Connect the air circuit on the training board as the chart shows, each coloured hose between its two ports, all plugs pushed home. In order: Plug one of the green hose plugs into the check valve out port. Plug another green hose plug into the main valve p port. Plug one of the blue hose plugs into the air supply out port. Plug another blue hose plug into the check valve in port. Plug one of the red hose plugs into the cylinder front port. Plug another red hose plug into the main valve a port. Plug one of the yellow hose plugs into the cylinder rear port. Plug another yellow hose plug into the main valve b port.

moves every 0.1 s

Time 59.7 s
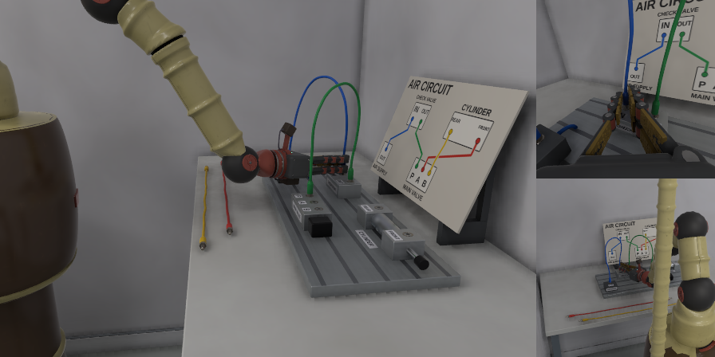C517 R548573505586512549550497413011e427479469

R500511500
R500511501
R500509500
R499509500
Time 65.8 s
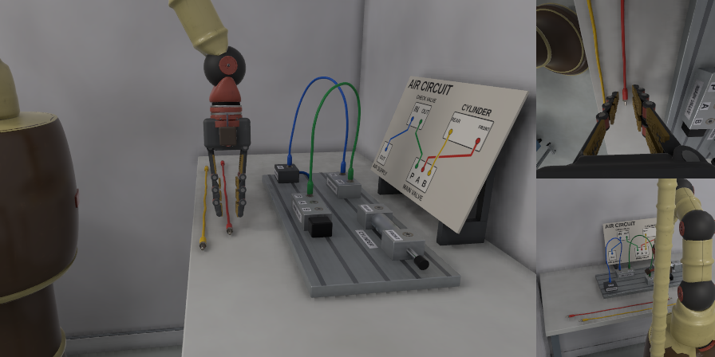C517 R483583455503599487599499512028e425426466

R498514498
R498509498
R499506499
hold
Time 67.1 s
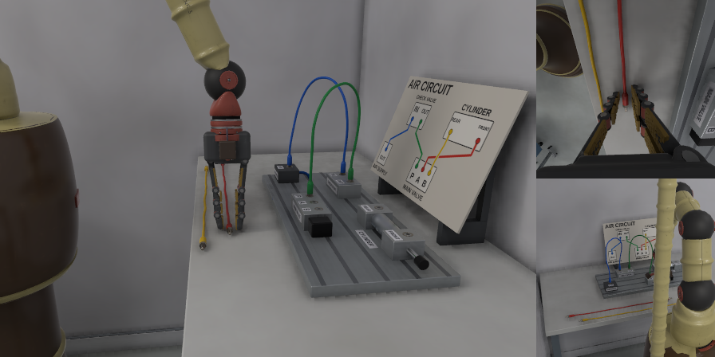C517 R483589454503599487599498510021e427430465

hold
R498499500
hold
R499497500
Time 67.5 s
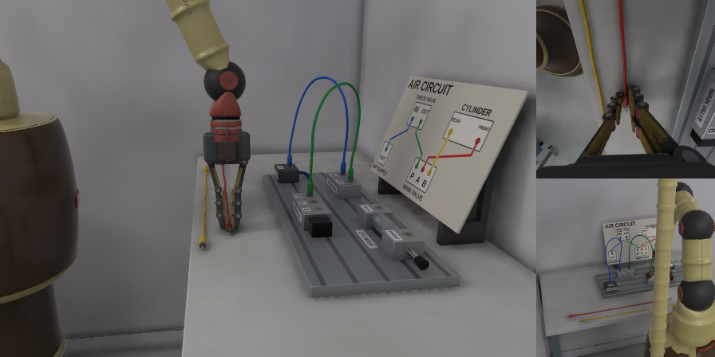C517 R483589454503599487599499510012e427430465

R500487498
R502475496
R505462489503501498500
R508458482506502498500
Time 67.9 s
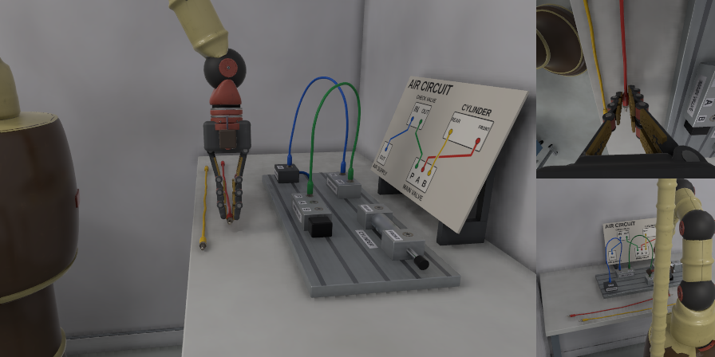C517 R484581453504599488599498510011e424425464

R512460472511504497500
R515466466515506496500
R517474463517508494500
R519479463517508494500
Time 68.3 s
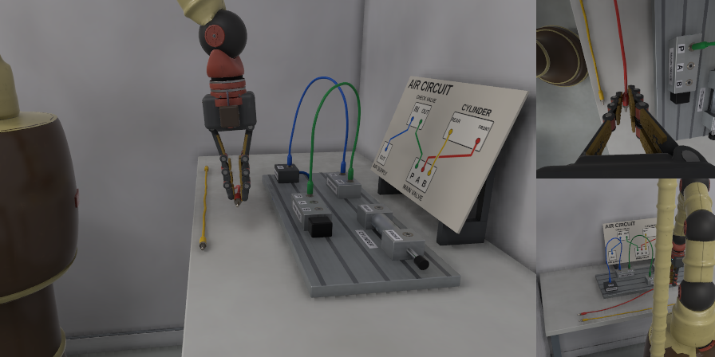C517 R489567440509599506600490501011e418417452

R519484462517507494500
R521486462517507494500
R519489461517507494500
R519491461517508493500
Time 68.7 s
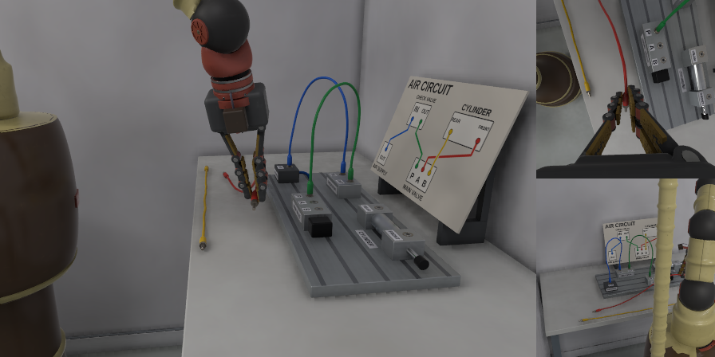C517 R497562425519594527598484488011e418422437

R519493460518508493500
R520494461517508493500
R521495461517507494500
R521496462517508494500
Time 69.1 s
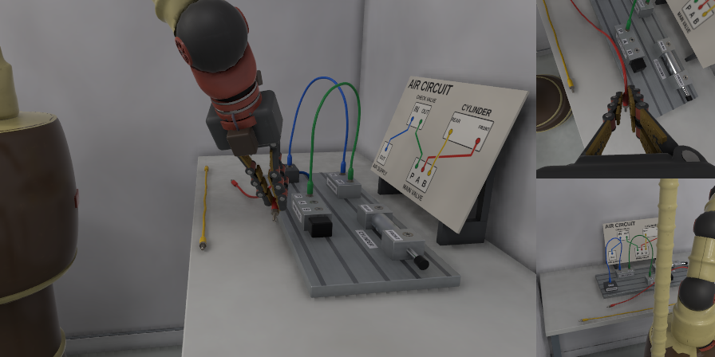C517 R505560410529585544595480475011e421432421

R522497463517508494500
R524497464517508493500
R528497467517508493500
R530497470517508494500
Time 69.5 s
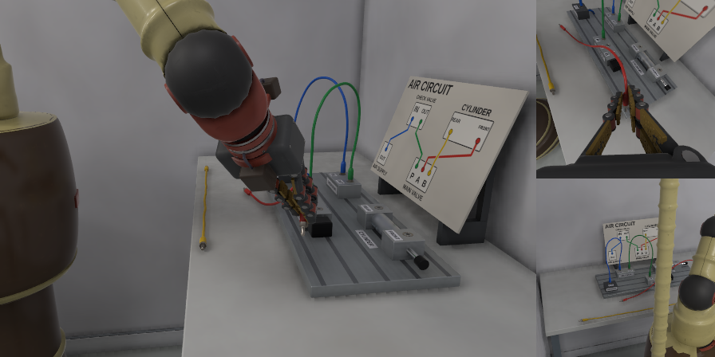C517 R514560395541570559590480461011e424448406

R534498477517508494500
R538499485518508494500
R539500499518508493500
R538500511518509493500
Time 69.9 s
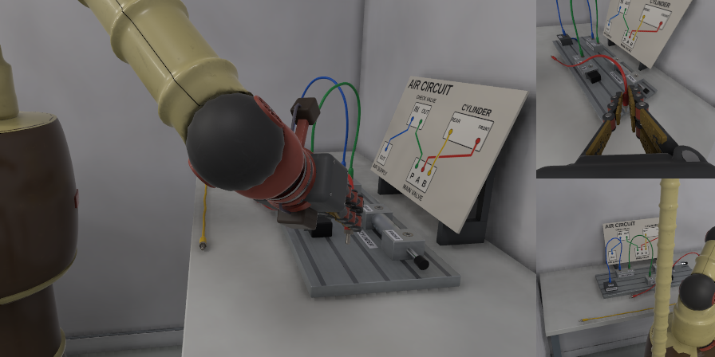C517 R531560386553548570584485447011e429468397

R534500524517509494500
R531501533517509494500
R530503538517508494500
R530506539517507494500
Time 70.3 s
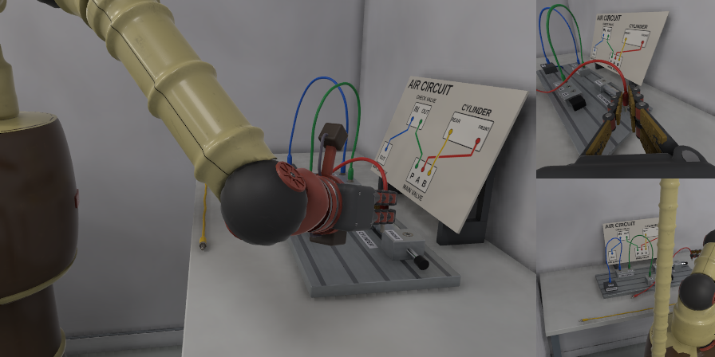C517 R544560396564526572576491435011e435479400

R531509539513505496500
R531511537508504498500
R525512530
R517511522
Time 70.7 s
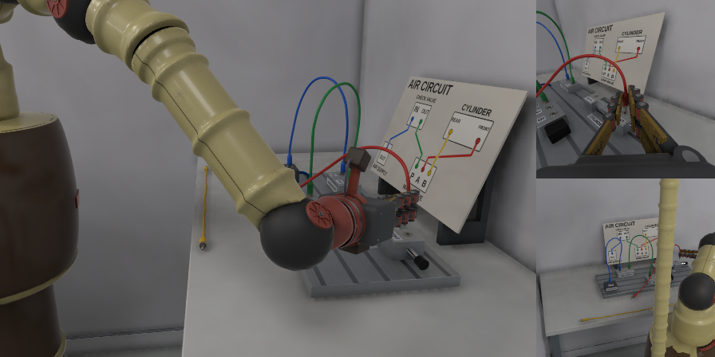C517 R557565409569514571572496431011e441489406

R507507512501501500500
hold
R498499502
hold
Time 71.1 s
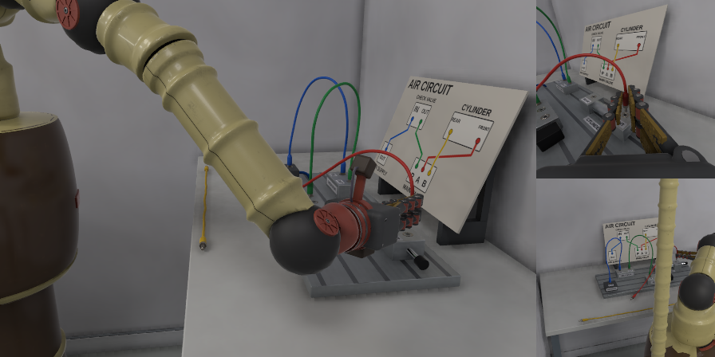C517 R559567411570513571572497430011e442492408

hold
hold
hold
R499497502
hold
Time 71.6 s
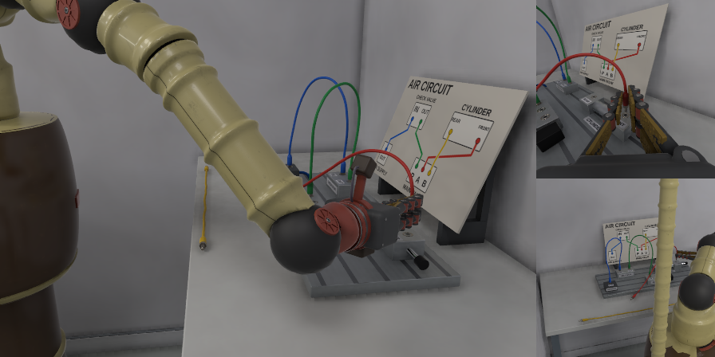C517 R559567412569513571572497430011e442492408

hold
R498498501
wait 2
R498501501
R497505501
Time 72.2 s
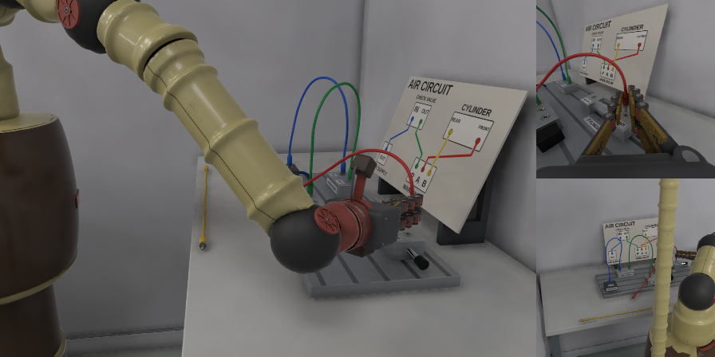C517 R559568412569513571572497430011e443492408

R497507501
R498505501
R498504501
R498504501
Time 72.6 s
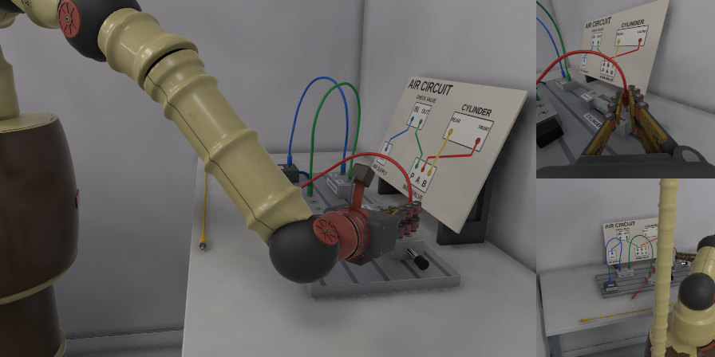C517 R559571412569513571572497430011e443495408

R498505501
R498507501
hold
R497503501
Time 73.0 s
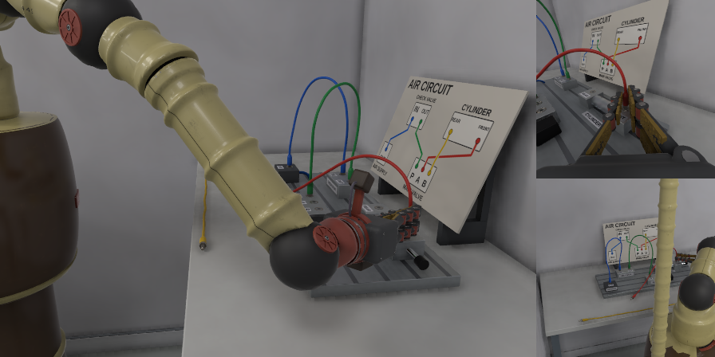C517 R559572412569512571572497430011e443497408

hold
hold
R497502501
R498504501
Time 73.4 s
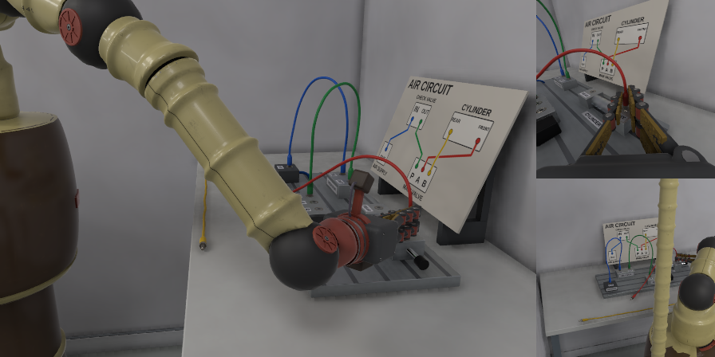C517 R559572412570512571572497430011e443497408

R498507501
R498509501
R498511502
R498512502
